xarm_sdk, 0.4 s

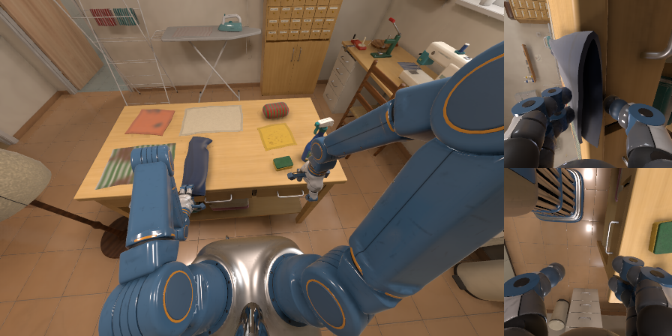R 328 -231 1052, 0 0 -100, 100 0 0, 56, tips 0 -40 116, 15 39 118, -15 39 118. L 432 273 856, 93 0 -36, -36 0 -93, 36, tips 0 30 116, 15 -29 118, -15 -29 119. Camera 51 -5 1613, 56 -4 -83, -7 -100 0
right.set_servo_cartesian([328.2, -231.1, 1051.6, 180.0, -0.1, 90.2])
right.set_gripper_position(418)
right.move_thumb(0.0, -40.2, 116.2)
right.move_index(15.3, 38.7, 117.5)
right.move_middle(-15.3, 38.8, 117.6)
left.set_servo_cartesian([432.0, 273.1, 855.8, -111.1, 0.1, -90.0])
left.set_gripper_position(270)
left.move_thumb(0.0, 30.3, 116.1)
left.move_index(15.3, -28.7, 118.3)
left.move_middle(-15.3, -28.5, 118.6)

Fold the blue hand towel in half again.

right.set_servo_cartesian([328.4, -230.9, 1051.6, 180.0, -0.1, 90.2])
right.set_gripper_position(417)
right.move_thumb(0.0, -39.6, 116.1)
right.move_index(15.3, 38.8, 117.5)
right.move_middle(-15.3, 38.9, 117.6)
left.set_servo_cartesian([430.2, 273.3, 859.3, -111.0, 0.1, -90.0])
left.set_gripper_position(132)
left.move_thumb(0.0, 31.7, 116.2)
left.move_index(15.3, -19.1, 117.1)
left.move_middle(-15.3, -18.0, 117.6)
